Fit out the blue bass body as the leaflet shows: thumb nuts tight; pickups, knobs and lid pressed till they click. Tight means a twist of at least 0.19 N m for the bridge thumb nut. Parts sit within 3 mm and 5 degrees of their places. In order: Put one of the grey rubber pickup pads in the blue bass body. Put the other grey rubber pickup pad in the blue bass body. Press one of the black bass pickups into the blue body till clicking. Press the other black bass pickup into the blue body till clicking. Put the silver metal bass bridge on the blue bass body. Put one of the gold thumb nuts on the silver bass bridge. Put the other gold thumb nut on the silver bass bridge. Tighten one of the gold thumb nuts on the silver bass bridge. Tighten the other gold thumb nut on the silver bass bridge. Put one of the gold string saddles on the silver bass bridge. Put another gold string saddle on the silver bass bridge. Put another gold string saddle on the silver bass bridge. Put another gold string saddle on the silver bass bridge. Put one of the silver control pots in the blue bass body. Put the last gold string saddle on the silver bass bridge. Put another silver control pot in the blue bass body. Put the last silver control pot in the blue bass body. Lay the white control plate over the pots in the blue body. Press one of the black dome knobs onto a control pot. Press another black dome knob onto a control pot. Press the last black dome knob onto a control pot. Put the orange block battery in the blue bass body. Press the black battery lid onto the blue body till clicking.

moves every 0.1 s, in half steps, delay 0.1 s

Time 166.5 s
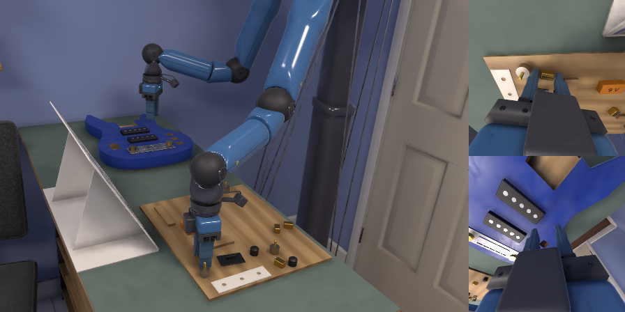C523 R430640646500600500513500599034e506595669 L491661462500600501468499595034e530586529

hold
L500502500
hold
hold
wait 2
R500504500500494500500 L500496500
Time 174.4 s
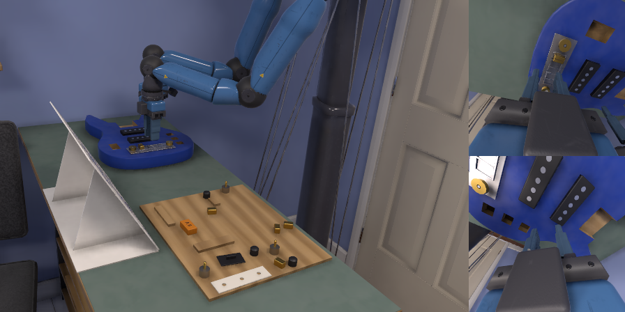C523 R433640640500600500404500527034e506595667 L440640596500600501437499578032e516591580

R509504473 L561504496499476498500
R507504481 L551504495499478498500
R504504488 L542504495500484500500
L528504497500488500500
L518504498
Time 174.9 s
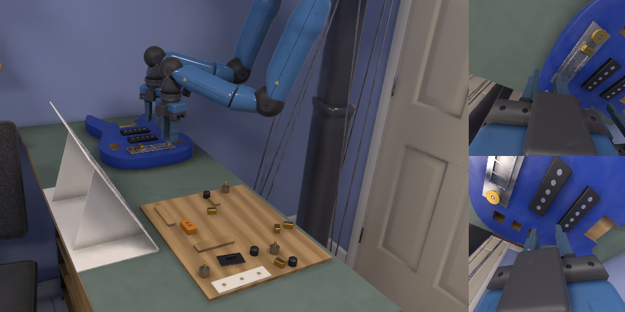C523 R434640635500600500404500527034e507595666 L454640595499600500423499564032e530596577

hold
L503506501500498500500
R500502500 L500504500
hold
hold
hold
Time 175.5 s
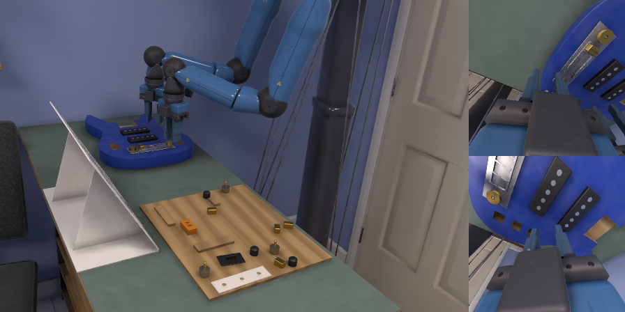C523 R434640635500600500404500527034e507595666 L456640595499600500421499562032e532597577

B500502502
B498508510
B495516521
B492524532
B490532541
B488539549
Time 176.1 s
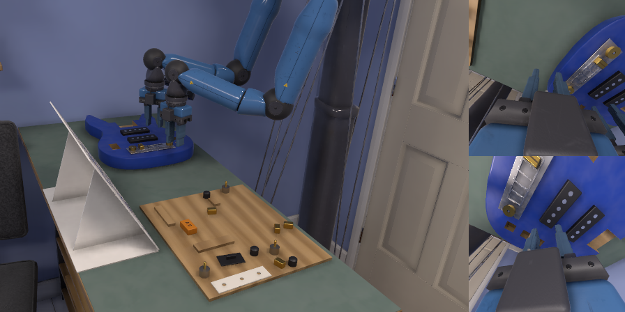C523 R438640618501600500402501519034e509595651 L462640580500600500417500556032e543597565

B486543555
B484546559
B484547562
B484547562
B484546560
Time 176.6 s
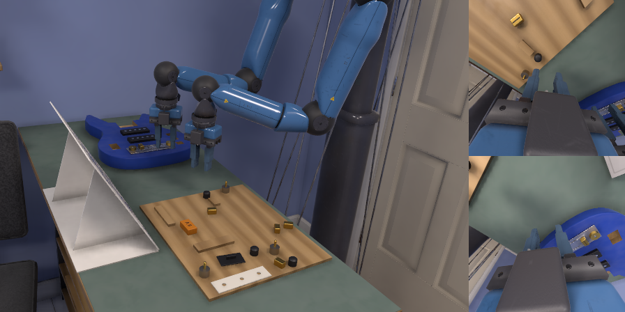C523 R455640573500600500400500499034e517595622 L487640540500600500408500538032e566597544

B485543556
B488539551
B490532543
B492525534
B495518524
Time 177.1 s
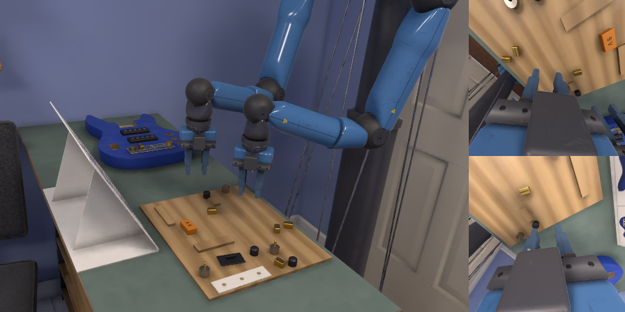C523 R483639531500600501402500479034e532595593 L520640506499600500402499518032e596597526

B498510512
hold
hold
hold
hold
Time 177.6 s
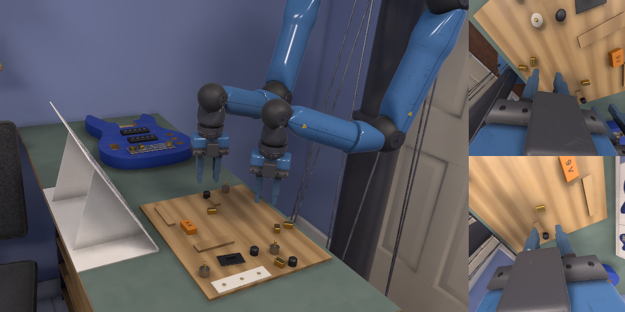C523 R489640524500600500403500475034e536595587 L527640500499600500401499514032e603597523

hold
hold
R505510497 L508502502
R506522494 L514502508
R511538491 L525504513500498500500
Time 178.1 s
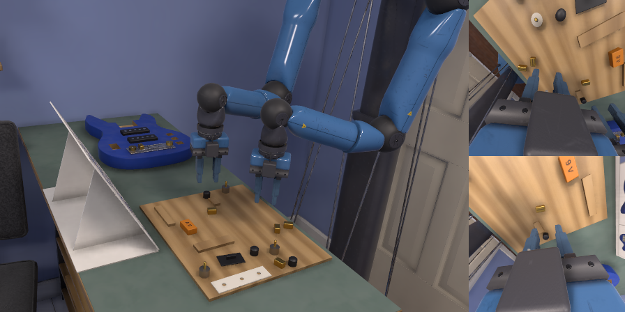C523 R489640523500600500403500475034e536595587 L528640500499600500401499514032e603597523

R515550486 L536504516500496500500
R518554484 L543504520
R517550485 L548504520500498500500
R511538491 L547504518500496500500
R504524495 L541504517
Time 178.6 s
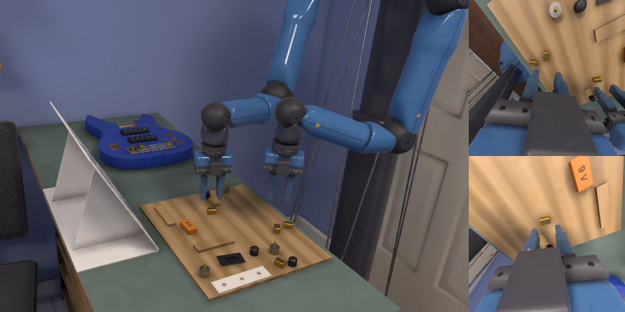C523 R493652520500600501403500475034e537595586 L538640505499600500401499512032e613599526

R502512499 L527504514
R500506500 L517504508
L508504505
hold
R500504500
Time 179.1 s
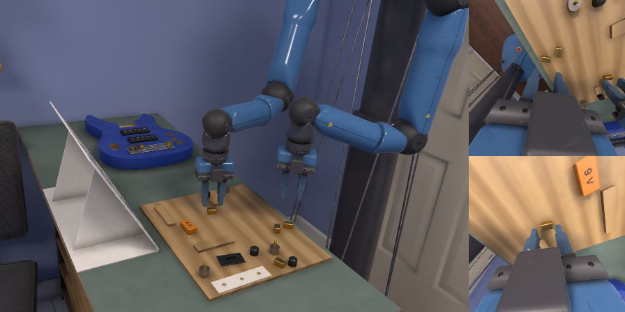C523 R493655519500600500403500475034e537595586 L545640508499600500401499510032e620599528

L500504500500498500500
R500504500
hold
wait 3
R502504499
hold
